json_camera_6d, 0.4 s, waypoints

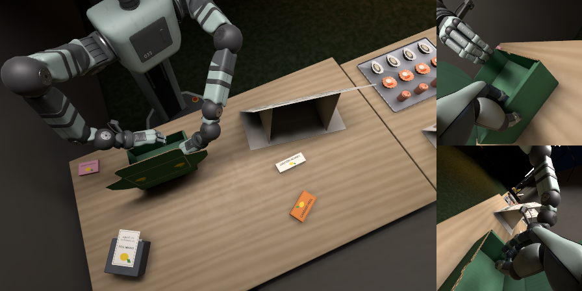R -228 -17 909, 33 27 91, 91 -35 -23, 16, tips 13 25 104, 18 53 106, 3 54 105, -10 54 102. L -115 26 960, 5 36 93, 97 -26 5, 4, tips 13 -29 105, 18 -46 106, 3 -45 105, -10 -45 102. Base. Camera 1732, -6 -36 -93
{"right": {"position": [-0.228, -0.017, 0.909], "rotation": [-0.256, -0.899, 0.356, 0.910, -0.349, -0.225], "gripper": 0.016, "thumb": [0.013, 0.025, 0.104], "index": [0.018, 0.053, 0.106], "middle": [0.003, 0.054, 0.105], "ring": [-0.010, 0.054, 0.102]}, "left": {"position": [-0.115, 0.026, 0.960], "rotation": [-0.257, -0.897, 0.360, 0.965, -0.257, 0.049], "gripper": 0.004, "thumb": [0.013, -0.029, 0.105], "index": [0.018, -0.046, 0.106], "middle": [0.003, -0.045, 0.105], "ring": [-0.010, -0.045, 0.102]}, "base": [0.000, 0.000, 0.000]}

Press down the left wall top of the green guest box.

{"right": {"position": [-0.211, -0.024, 0.917], "rotation": [-0.263, -0.897, 0.356, 0.908, -0.355, -0.223], "gripper": 0.016, "thumb": [0.012, 0.024, 0.105], "index": [0.017, 0.054, 0.106], "middle": [0.003, 0.054, 0.105], "ring": [-0.010, 0.054, 0.102]}, "left": {"position": [-0.115, 0.026, 0.960], "rotation": [-0.266, -0.894, 0.361, 0.963, -0.266, 0.052], "gripper": 0.000, "thumb": [0.013, -0.047, 0.098], "index": [0.017, -0.036, 0.102], "middle": [0.004, -0.040, 0.102], "ring": [-0.011, -0.043, 0.101]}, "base": [0.000, 0.000, -0.001]}
